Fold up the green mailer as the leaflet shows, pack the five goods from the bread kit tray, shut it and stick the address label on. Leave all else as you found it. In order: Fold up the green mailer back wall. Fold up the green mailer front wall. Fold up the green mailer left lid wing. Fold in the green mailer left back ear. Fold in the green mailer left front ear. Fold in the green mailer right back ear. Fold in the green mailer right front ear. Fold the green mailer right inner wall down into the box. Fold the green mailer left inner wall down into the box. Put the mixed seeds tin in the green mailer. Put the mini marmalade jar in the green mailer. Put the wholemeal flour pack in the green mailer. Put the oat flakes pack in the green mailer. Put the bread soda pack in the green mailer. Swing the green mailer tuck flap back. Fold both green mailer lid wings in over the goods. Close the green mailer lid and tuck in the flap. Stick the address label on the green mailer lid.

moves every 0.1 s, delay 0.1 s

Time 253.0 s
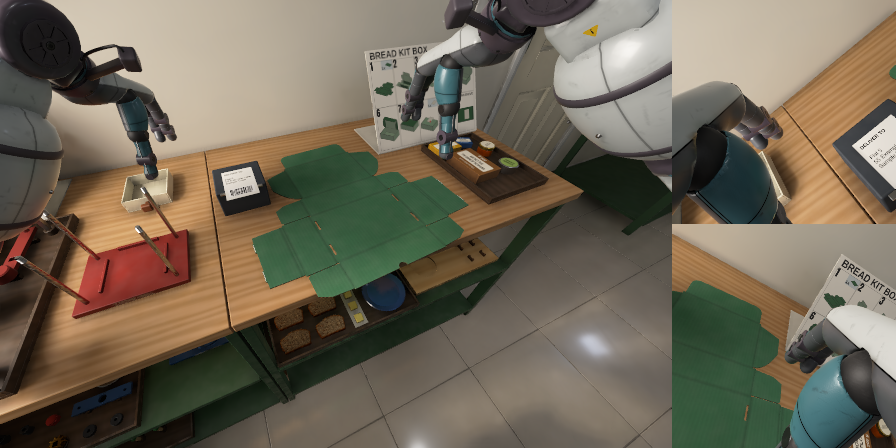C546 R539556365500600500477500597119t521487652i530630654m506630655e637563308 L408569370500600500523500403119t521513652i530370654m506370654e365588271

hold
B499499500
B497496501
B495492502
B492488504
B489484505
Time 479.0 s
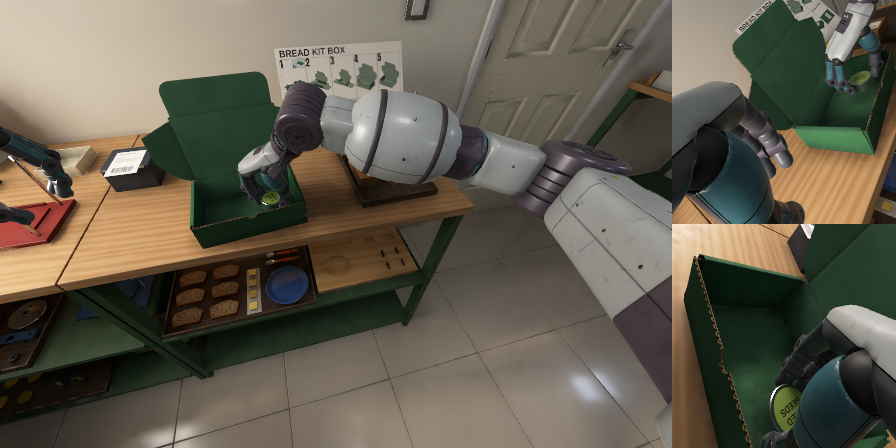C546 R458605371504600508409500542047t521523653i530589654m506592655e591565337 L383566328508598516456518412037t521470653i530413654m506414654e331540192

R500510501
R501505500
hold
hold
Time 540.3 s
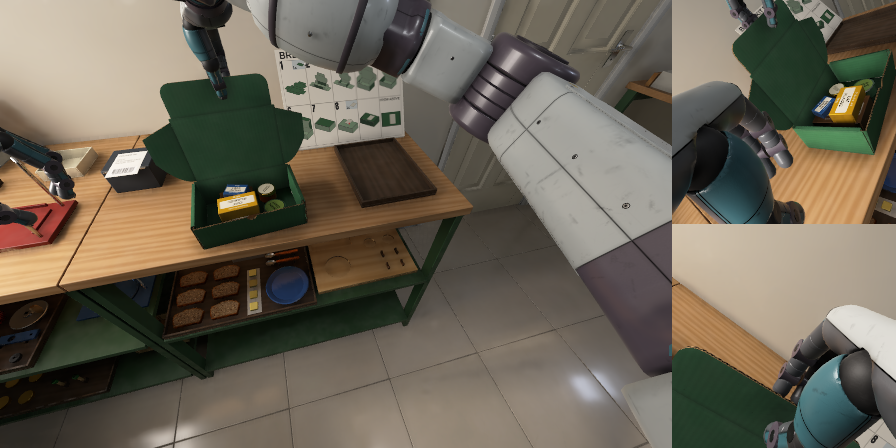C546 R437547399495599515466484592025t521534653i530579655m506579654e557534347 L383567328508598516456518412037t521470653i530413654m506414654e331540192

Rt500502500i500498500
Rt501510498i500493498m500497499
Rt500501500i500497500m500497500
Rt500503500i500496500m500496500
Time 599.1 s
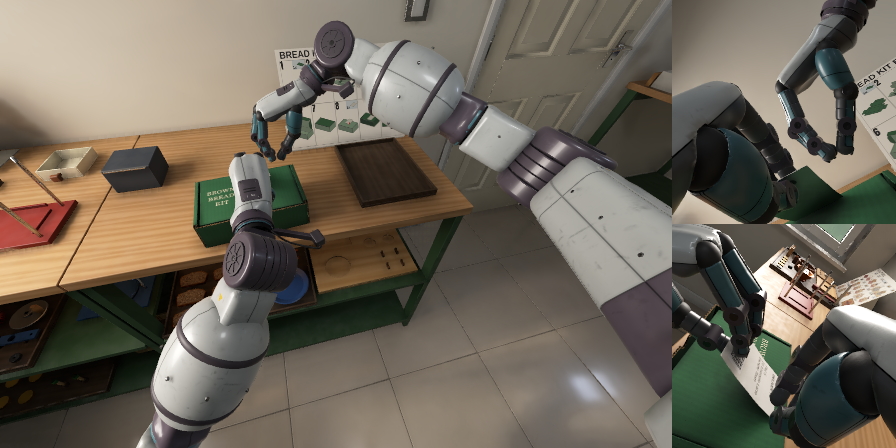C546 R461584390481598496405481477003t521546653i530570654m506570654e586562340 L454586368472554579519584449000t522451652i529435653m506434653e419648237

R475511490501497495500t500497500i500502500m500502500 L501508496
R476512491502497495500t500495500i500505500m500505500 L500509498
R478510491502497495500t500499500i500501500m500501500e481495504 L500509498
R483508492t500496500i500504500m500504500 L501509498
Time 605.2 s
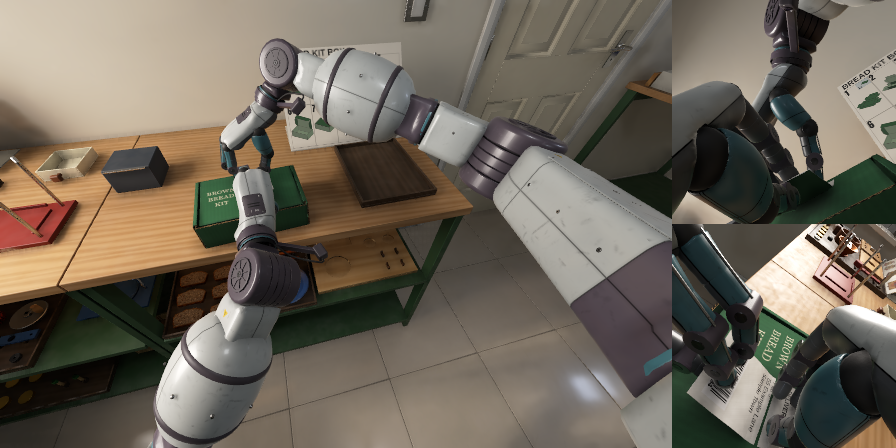C546 R447595383499600500405499470019t523539652i530578654m506579654e569559344 L455591364472555579519584449000t522454653i530435654m506434653e420650230

L505496482t500504499i500493500m500493501
R500504501m500501500 L504496483t499500499i500497500m500497501e499502491
L501495484500501500500t499502498i500495500m500495500
R500505502 L495494484499502500500t499500499i500497500m500498500
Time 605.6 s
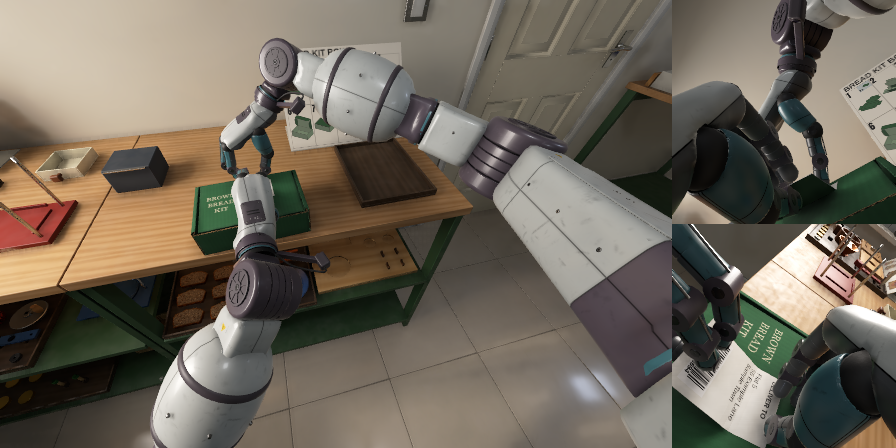C546 R447594383499600500405499470021t523537653i530579654m506580654e569559344 L456589358472554579519584449007t522457653i530430654m506429654e420651226

Rt499498500i500502501 L487494486499503499500t500506499i500493500m500493500
Rt499498501 L479492488498503499500i500496501m500496501
Rt499497501 L504503505500499500500t500509501i500493501m500494501e506501504
Lt500512501i500492501m500492501
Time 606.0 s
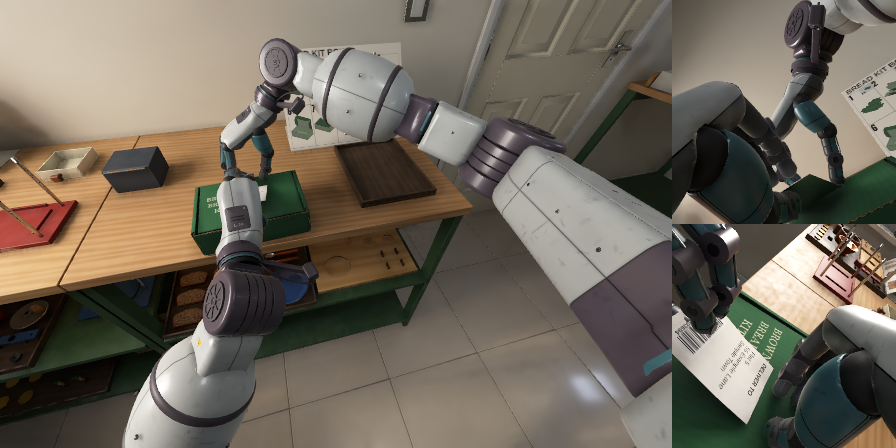C546 R447595383499600500405499470022t522537653i530580654m506580654e568559344 L452587353475556579518583447017t521461652i530425654m506424654e414650223

Rt498498500 Lt500513501i500492500m500492500
Lt500510500
Rt498496501 Lt500506500
Rt498495501 Lt500502500
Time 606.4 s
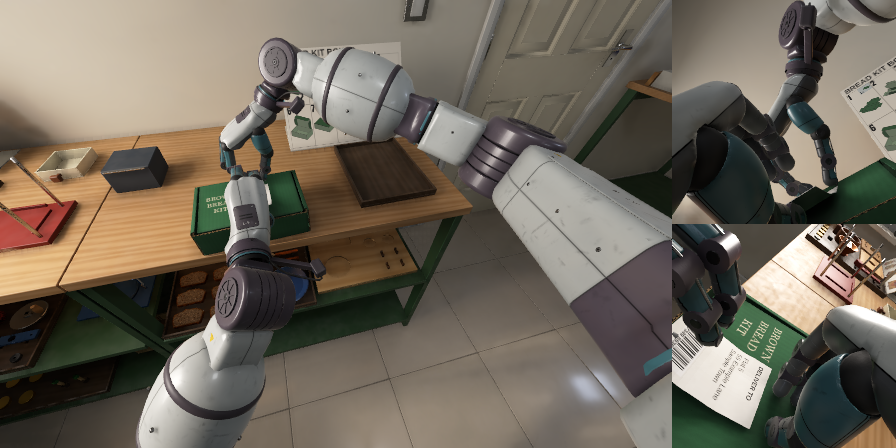C546 R447594383499600500405499470022t522538653i530580655m506580654e568559344 L455588355473555579518584448038t521474653i530416655m506416654e418651225

Rt498496501 Lt500500501
Rt497496501 Lt500498500
Lt501497500
R501503501 L500501501t501496500
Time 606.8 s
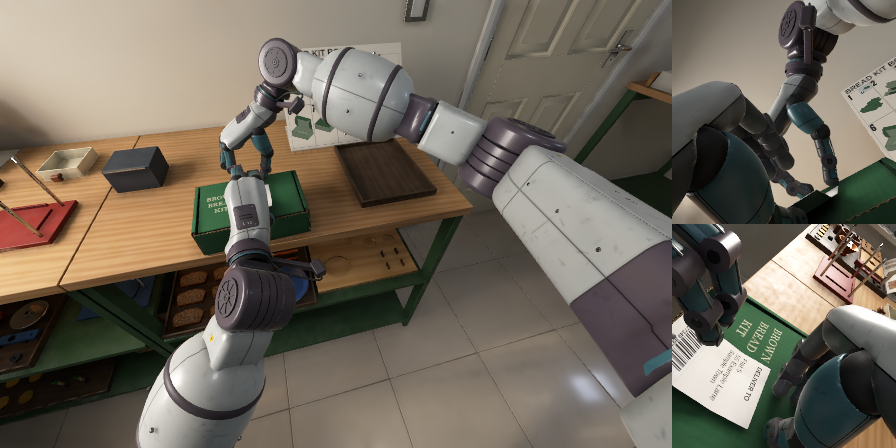C546 R447594383500600500405500470023t522537653i530580655m506580654e568559344 L455588355473555579518584448040t521476653i530416655m506415654e418651225

R501501501 Lt500496500
R501497501t497495501 Lt500496500
R501493499 Lt500497500
R500488498t500499500 L500499501t500497500
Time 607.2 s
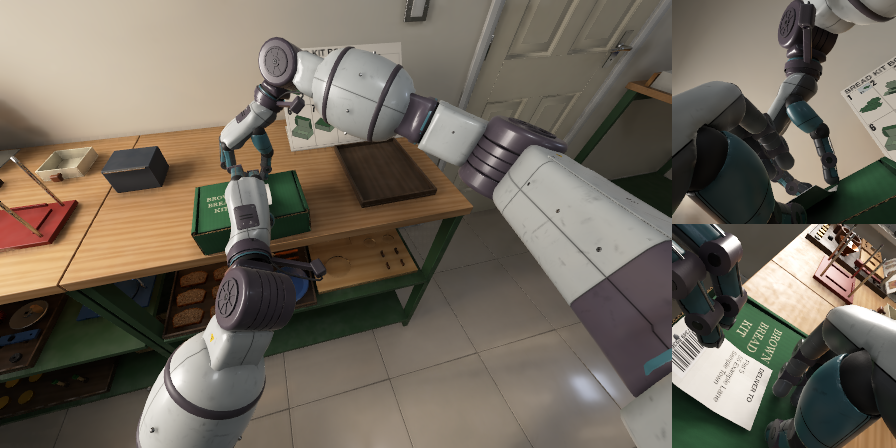C546 R447594383500600500405500470027t519533654i530580655m506580654e569559344 L455588355473555579518584448035t522471653i530416655m506415654e418650225

R501488495t502502499 L500499502
R501490493t502503499 L500499504
R503493492 L500500507
R503494493 L501499508
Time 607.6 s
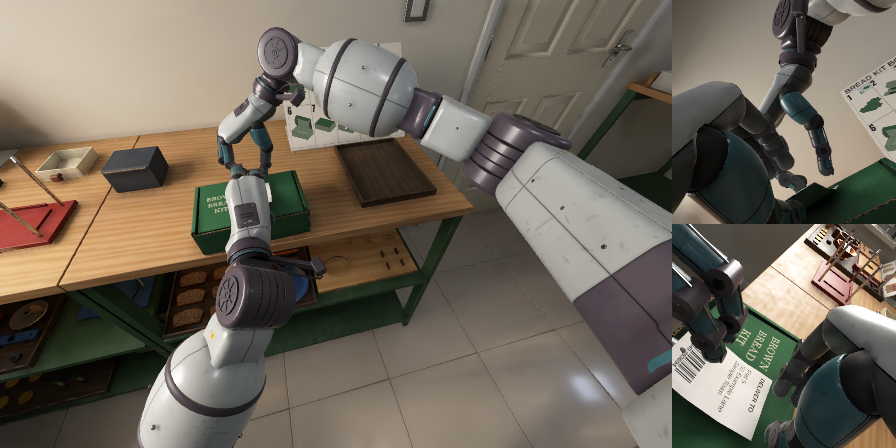C546 R448590381499600500405499470025t521534653i530580655m506580654e570557344 L455588356473555579518584448033t522469653i530416655m506415654e419650226

L501498508t499501501
R500499498 L500498508
L499498508
L500499508
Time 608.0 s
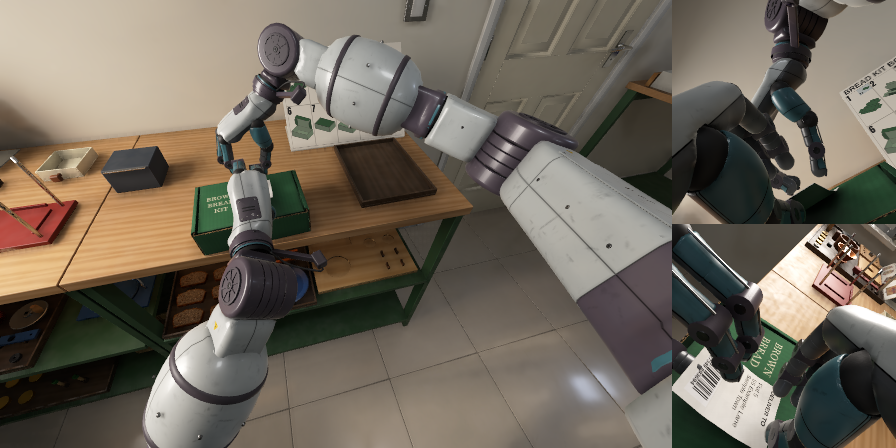C546 R448588379499600500405499470025t521535653i530580655m506580654e571557344 L455587360473555579518584448034t521470654i530416655m506415654e419650229

hold
L500499502t500500499
hold
hold
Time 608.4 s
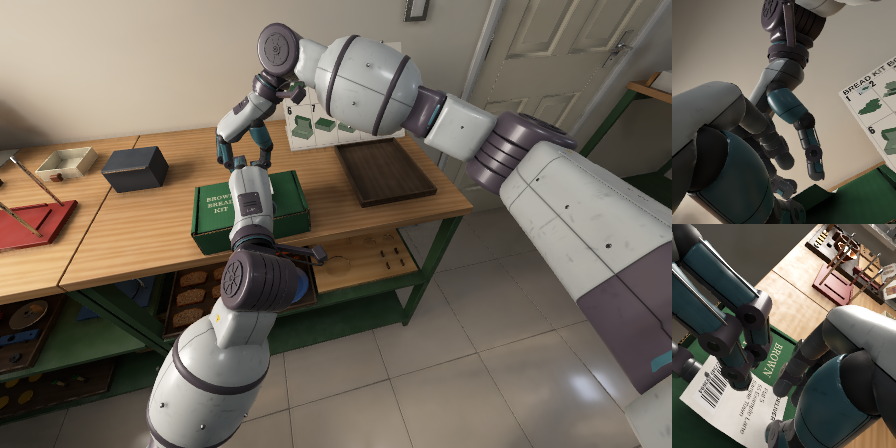C546 R448588379499600500405499470025t521535653i530580655m506580654e571557344 L455587361473555579518584448034t521470654i530416655m506415654e420650230

hold
Lt500501500
hold
hold
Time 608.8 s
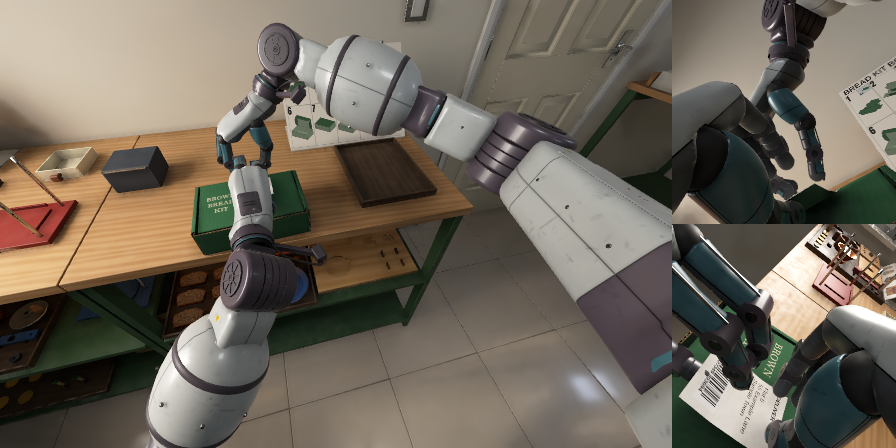C546 R448588379499600500405499470025t521535653i530580655m506580654e571557344 L455587361473555579518584448034t521470653i530416655m506415654e420650230

R500501499 L501501500
R500502499 L501501499t501500500
R501503498 L501502498
R501504497 L501502497
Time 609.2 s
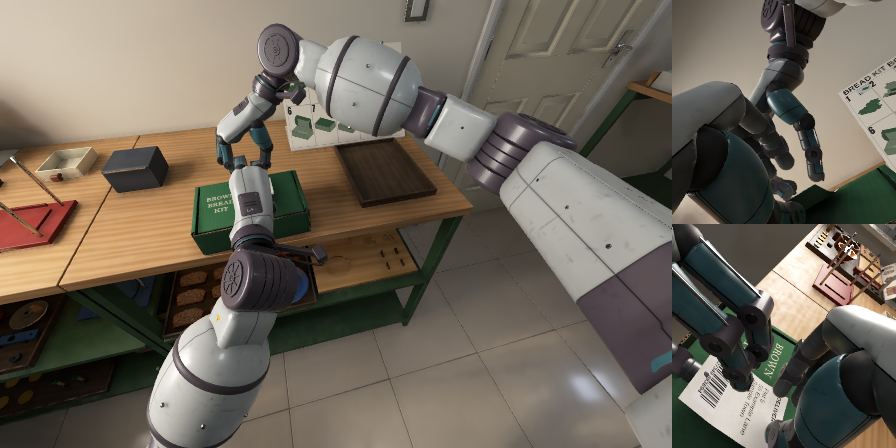C546 R448589379499600500405499470025t521535653i530580655m506580654e571557344 L455587361473555579518584448035t521471653i530416655m506415654e420650230

R501506497 L501503497
R501508497 L500502497
R501508498 L500502498
R501508498
